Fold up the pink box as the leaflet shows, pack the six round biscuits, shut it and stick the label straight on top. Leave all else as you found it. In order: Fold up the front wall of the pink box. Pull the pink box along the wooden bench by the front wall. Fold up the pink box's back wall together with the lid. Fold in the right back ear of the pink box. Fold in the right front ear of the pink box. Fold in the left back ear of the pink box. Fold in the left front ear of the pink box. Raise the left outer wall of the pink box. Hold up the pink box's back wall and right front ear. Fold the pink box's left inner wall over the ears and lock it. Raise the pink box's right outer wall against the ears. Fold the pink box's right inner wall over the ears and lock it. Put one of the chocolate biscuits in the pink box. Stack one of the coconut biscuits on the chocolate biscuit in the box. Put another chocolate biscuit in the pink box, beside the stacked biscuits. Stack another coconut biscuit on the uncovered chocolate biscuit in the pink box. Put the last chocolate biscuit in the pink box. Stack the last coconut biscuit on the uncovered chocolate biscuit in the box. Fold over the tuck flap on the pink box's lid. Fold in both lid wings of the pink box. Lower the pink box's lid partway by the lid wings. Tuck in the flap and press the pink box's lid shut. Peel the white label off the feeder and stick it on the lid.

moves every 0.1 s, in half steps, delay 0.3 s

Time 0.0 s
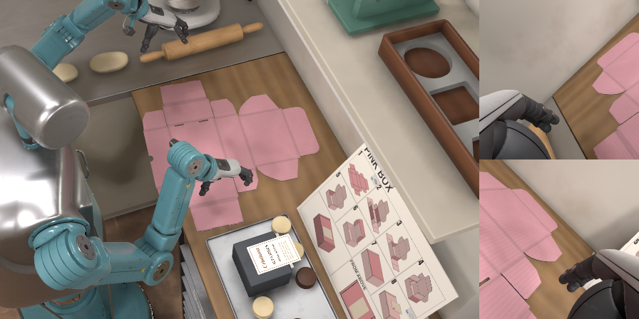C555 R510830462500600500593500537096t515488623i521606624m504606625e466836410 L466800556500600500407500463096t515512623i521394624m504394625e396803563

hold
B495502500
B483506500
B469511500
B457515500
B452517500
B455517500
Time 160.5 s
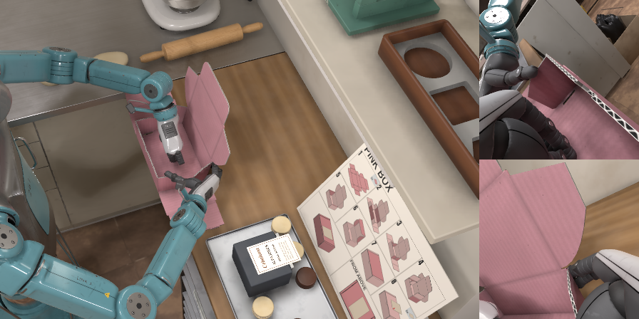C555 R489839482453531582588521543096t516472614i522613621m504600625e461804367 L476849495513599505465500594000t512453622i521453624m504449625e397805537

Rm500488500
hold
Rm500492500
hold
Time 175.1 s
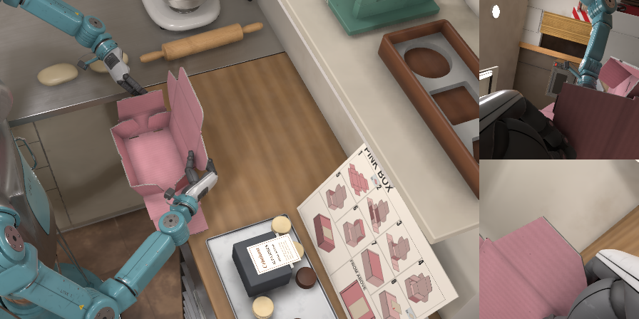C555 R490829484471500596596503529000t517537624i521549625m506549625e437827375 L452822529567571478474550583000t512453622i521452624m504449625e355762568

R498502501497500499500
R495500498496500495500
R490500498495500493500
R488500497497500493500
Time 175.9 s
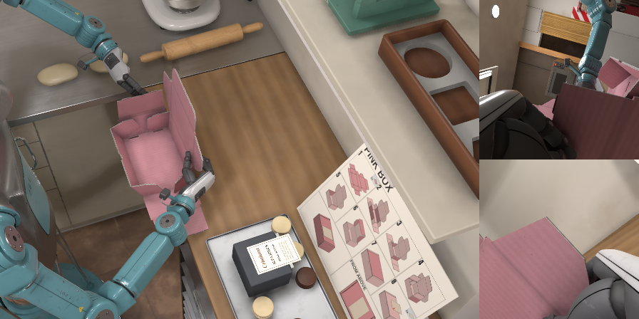C555 R488829484471505596596499529000t517537624i521549625m506549625e438826372 L452822529567571478474550583000t512453622i521452624m504449625e355763568

hold
hold
hold
L496498491500492504500
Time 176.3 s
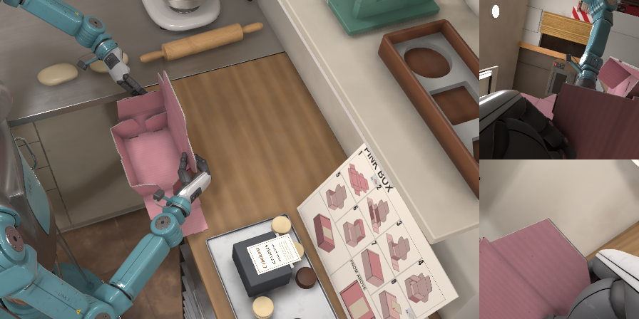C555 R486828483471506596596496529000t517537624i521549625m506549625e436827371 L452822529567571478474550583000t512453622i521452624m504449625e355763568

L494494481499482512500e473504499
L491492475498476516500
L492494477498478516500
R500504500 L496496480494482516500
L500498485491486515500
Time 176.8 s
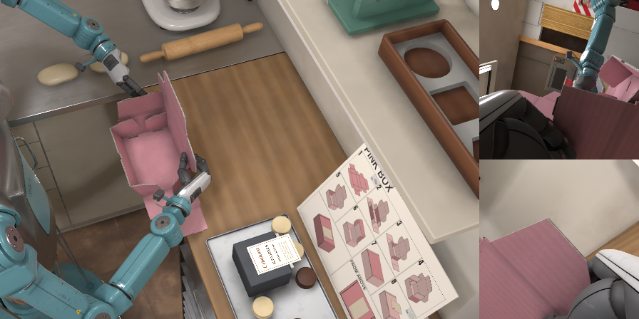C555 R486828483471506596596496529000t517537624i521549625m506549625e435827372 L451821526564575483465549580000t512453622i521452624m504449625e351763568

L499498487489488516500
L498498486488488516500
L500498485488488516500
Ri498482491m499490494 L501500487488490516500
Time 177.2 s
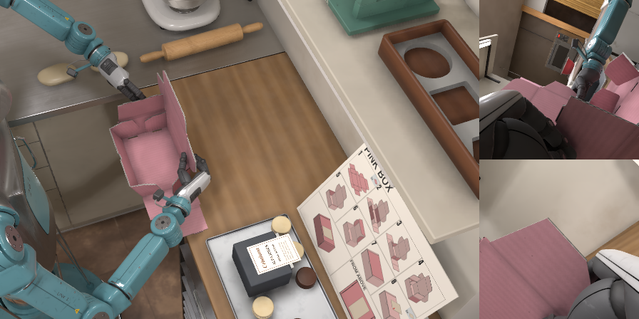C555 R486828483471506596596496529000t517537624i521549625m506549625e435827372 L449821523556582487448547571000t512453622i521452624m504449625e351761568

L500500489487490515500
L500500489486490513500
L498500490486490513500
L500500489486490513500
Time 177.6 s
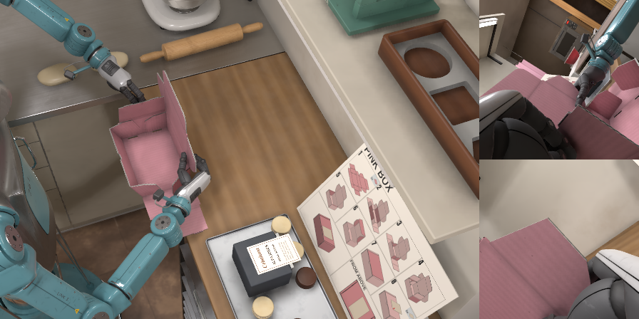C555 R486828483471506596596496529000t517538624i521549625m506550625e435827372 L449821520549586484438547563000t512453622i521452624m504449625e353758568

L500502489484490514500
L498504490483490512500
L498504490481488513500
L497506488480488513500
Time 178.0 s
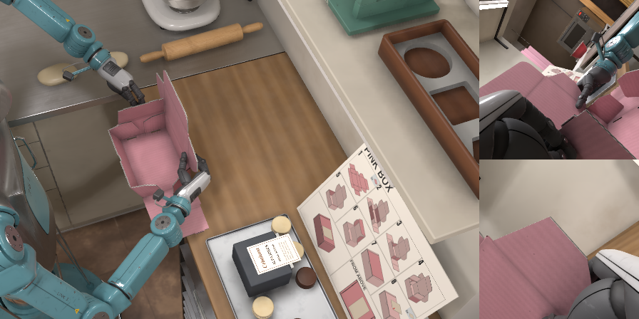C555 R486828483471506596596496529000t517538624i520550625m506550625e435827372 L448821518542588478430547553000t512453622i521453624m504449625e355757568

L497508488479488512500
L496508491480488509500
L498506495487492506500
L499502498495496502500
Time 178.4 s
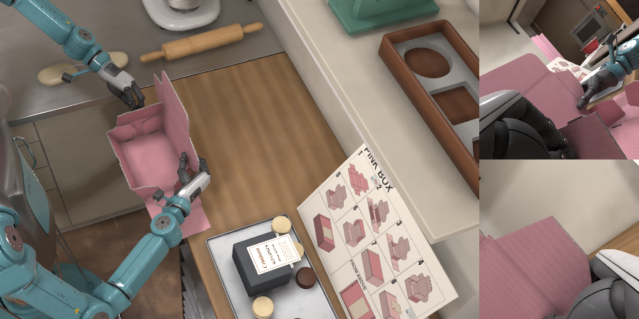C555 R486828483471506596596496529000t517538624i520550625m506550625e435827372 L448822515536588469421547541000t512453622i521453624m504449625e354759568

hold
hold
hold
R500504500 L499502498t504492496i499504498m500500499
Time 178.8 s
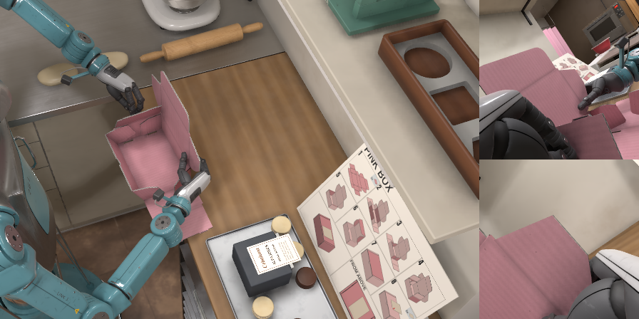C555 R486828483471506596596496529000t517538624i520550625m506550625e435827372 L447822514535586464418547533000t512453622i521453624m504449625e353761568

L494504496498498501500t503519504i501479504m500484502
L488506492498494501500t501543503i502463503m500465502
L483506492498492501500t502543503i502460501m500462500
L483508492498492501500t501533499i500466498
Rt502527487m499489493 L483508492498494501500i499472495m500486498
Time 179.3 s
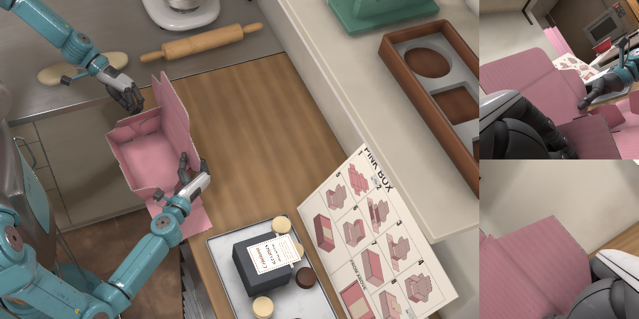C555 R486828483471506596596496529000t517538624i520550625m506550625e435827372 L446823513535586463417547531000t513459623i521446626m504441626e351763568

L482508493498494501500t501507499i498480495
L482506493498492501500i499486496
L482508493498492501500
L482508495498492501500i500499500
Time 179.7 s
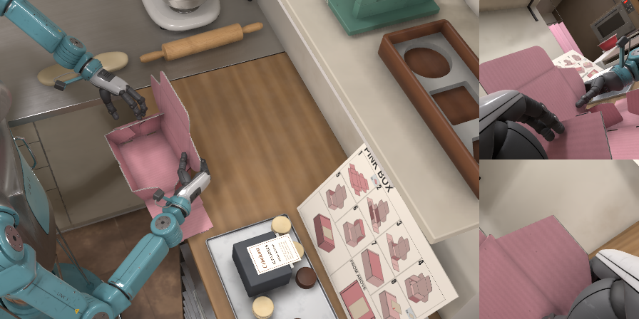C555 R486828483471506596596496529000t517538624i520550626m506550625e435827372 L442824512536586464416547527079t514499624i521404625m504407625e346767567

L482508495498492501500i501504502
L482508495498492501500i501508503
L482508495498494501500i501511504
L488506497i501511503
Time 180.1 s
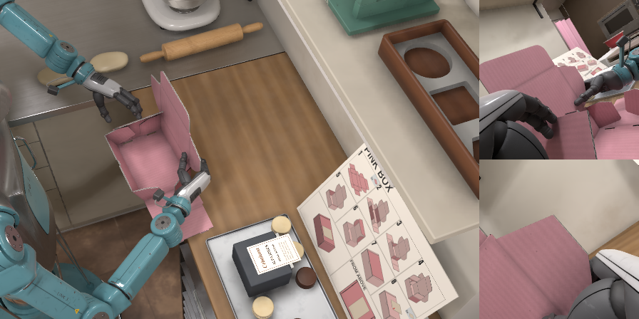C555 R486828483471506596596496529000t517539624i520550626m506550625e435827372 L439825511538586465414547521087t515501624i520392621m504405625e341771566

Li501509502
Li501508501
L500502500501500502500i501507501
hold
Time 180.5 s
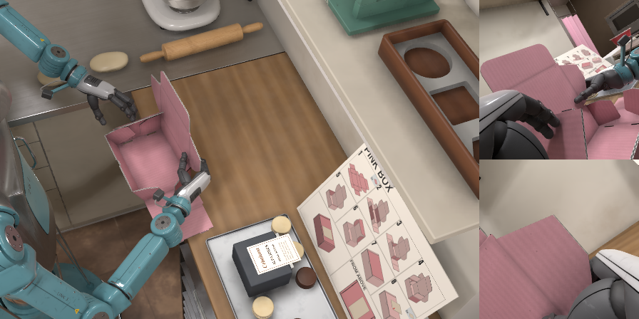C555 R486828483471506596596496529000t517539624i520550626m506550625e435827372 L436826510540585466413547517082t515501624i521402625m504405625e338771565

hold
L499504498
Li500501501
hold
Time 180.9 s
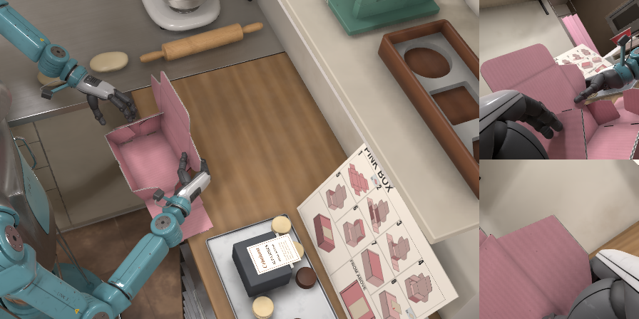C555 R486828483471506596596496529000t517539624i520550626m506550625e435827372 L436826510539585466413547517079t515501624i521408625m504405625e338771565

Li500500501
Li500499500
L498504496497498499500
L497504493493494499500i500499499
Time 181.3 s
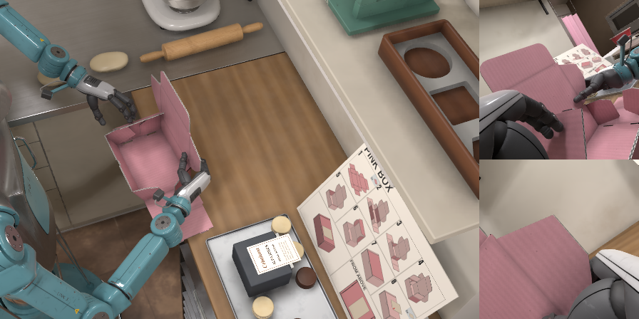C555 R486828483471506596596496529000t517539624i520550626m506550625e435827372 L436826510539585466413547517079t515501624i521408626m504405625e338771565

L493504490488492499500i501499499
L493504488488494497500i501499499
Rt501526488i498480491 L493506488489494496500
L493504490489492496500i501499500
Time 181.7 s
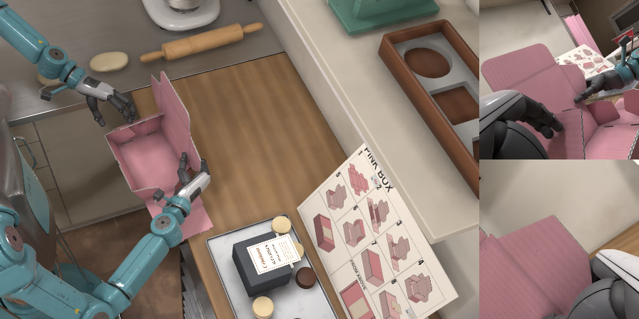C555 R486828483471506596596496529000t517539624i520550626m506550625e435827372 L435827509541584464413548513080t515501624i521407626m504405625e337773565

L495504489487490495500i501499500
Ri497482492m499489494 L494508487486490493500
L494510487487490490500i500499500
L493510488487488490500
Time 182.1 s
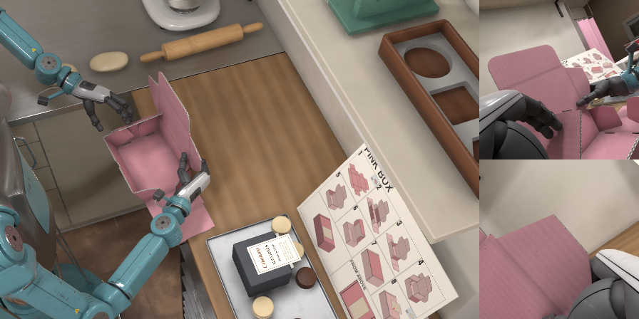C555 R486829483471506595595496529000t517538624i522550626m506550625e435827372 L434827506547579459415552502080t515501624i521406625m504405625e335776564

Rm500492496 L496508491490488491500i500501500
L499508492495488489500
L501510493499490487500
Rm502493497 L501510493499490487500i501502501
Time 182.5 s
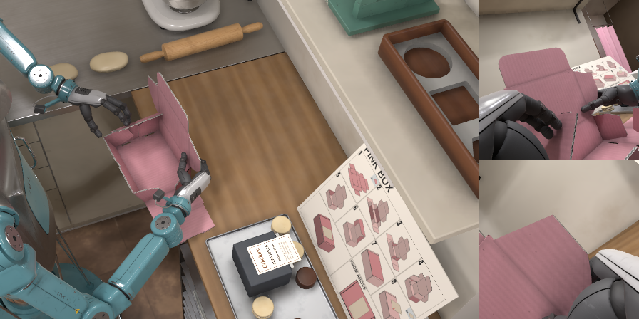C555 R486829483471506595595496530000t517538624i522550626m503550625e435827372 L433828503555571457419557490081t515501624i521404625m504405625e334781562

L505508496498490490500i501503501
R500504500 L508506499499492494500
Rt500527488m501491495 L512506501500496496500i500503501
L514506502503496497500
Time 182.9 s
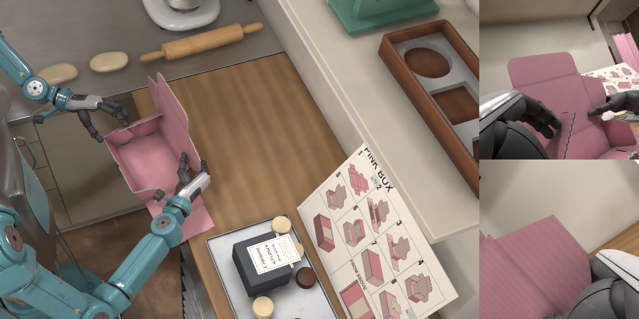C555 R486829483471506595595496530000t517538624i522550626m503550626e435827372 L433830502564566460425564484081t515501624i521404625m504405625e333787559

L514506502504496498500i499502500
L512504503504496500500
Rm500490494 L512504503
L512504501503496501500
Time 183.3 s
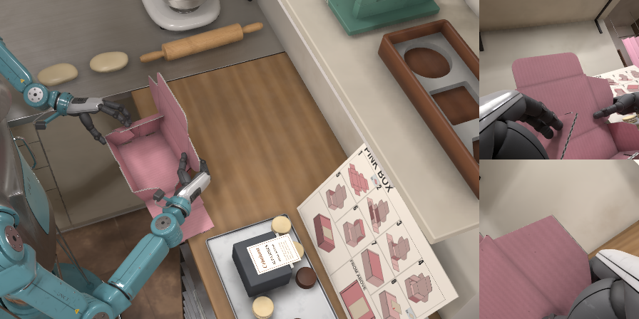C555 R486829483471506595595496529000t517538624i522550626m504550626e435827371 L436830503568563463428566481080t515501624i522406626m504405625e333791558

L512506503
Rm502494497 L512506503503498503500
L513506505505500502500i500499500
L514506502t500499500
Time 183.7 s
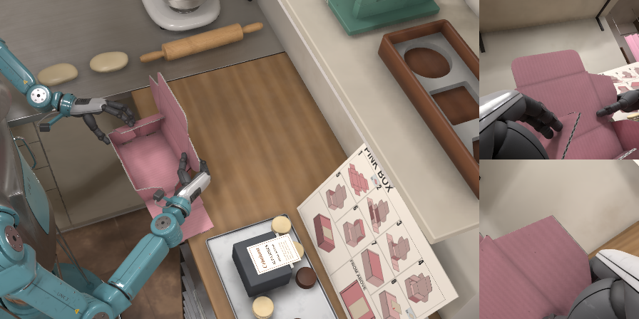C555 R486829483471506596596496529000t516538624i522550626m502550626e435827372 L438831503569564466428567481080t515501624i521407625m504405625e334793557

Rm502492496 L512504501503500501500
hold
Rm501491495
hold
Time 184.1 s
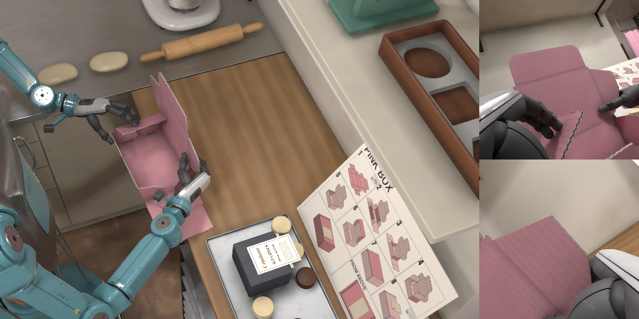C555 R486829483471506596596496529000t516538624i522550626m503550626e435827371 L440832504568566468428567482081t515501624i521406625m504405625e336794557

hold
L508504503502500504500t500498501
L512506503504502509500
L515510500506502515500
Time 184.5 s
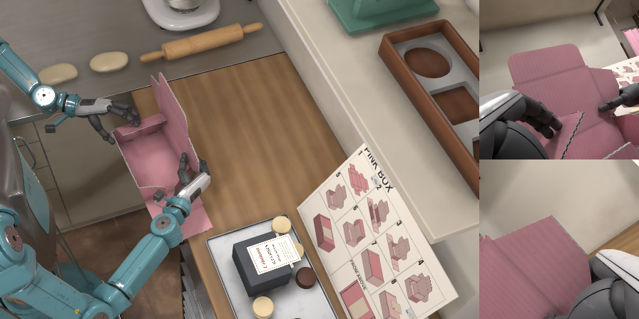C555 R486829483471506596596496529000t516538624i522550626m502550626e435827371 L441832504568566468427566482081t515501624i521406625m504405625e336794557

L514510498509500520500t499498500
L512510497508500523500i500502500m500501500
Rt499526488 L511508500509502525500t500493501i500505501m500503500
L512506501508500529500t500488501i500508501m500505500
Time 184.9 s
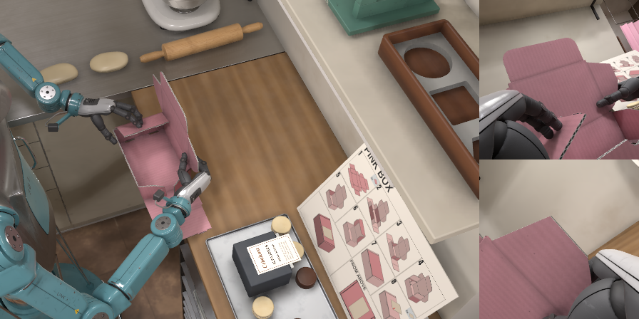C555 R486829483471506596596496529000t516538624i522550626m502550626e435827372 L443834504563572470423561485081t516501625i521406625m504405625e340794559

L510506502509500531500t500491501i500505501m500504500
L506506499509500526500t500494500i500502500
L504504498508500518500t500497500
L502504499503500512500t500499500i500498500m500502501
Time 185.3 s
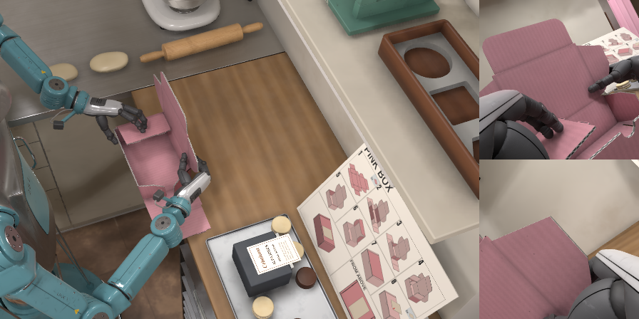C555 R486828483471506596596496529000t516538624i522550626m502550626e435827371 L444835504549584475413547488074t515498625i521412626m504406625e347790561

Lm500503501
Lt500501499i500498499
Lm500502500
Lt500502500
